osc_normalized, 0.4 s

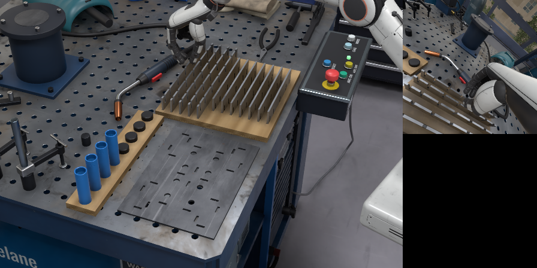R 865 9 95, -4 -1 -100, 95 30 -4, 11, tips 21 50 176, 33 82 178, 9 82 178, -14 57 94, -30 56 85. Base. Camera -189 1246 1129, 49 -60 -63, -78 -63 0

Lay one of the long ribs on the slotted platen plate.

[0.023, 0.008, -0.065, 0.000, 0.000, 0.000, 0.84, 0.000, 0.000, 0.000, 0.000, 0.000, 0.000, 0.000, 0.000, 0.000, 0.000, 0.000, 0.000, 0.000, 0.000, 0.000, 0.000, 0.000, 0.000]
